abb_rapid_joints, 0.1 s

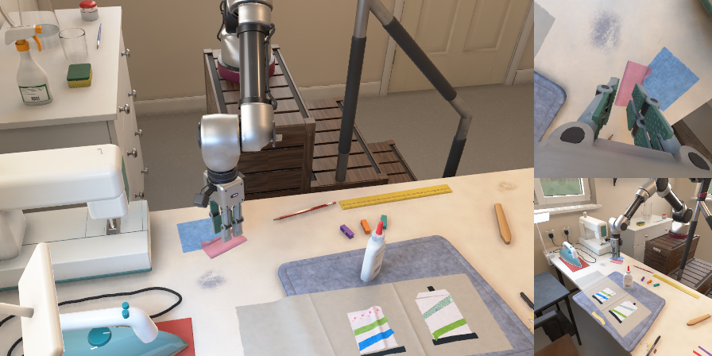R joints -82 50 85 3 42 55, 410 559 68, -3 5 -100, 43 -90 -5, 25. Camera 501 1416 911, -16 -76 -63, -98 19 2
MoveAbsJ [-82.2,49.6,85.4,2.6,42.5,54.9], vmax, fine, tool0;
g_MoveTo 25.2;

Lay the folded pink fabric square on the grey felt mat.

MoveAbsJ [-83.2,50.7,82.9,0.1,46.0,57.7], vmax, fine, tool0;
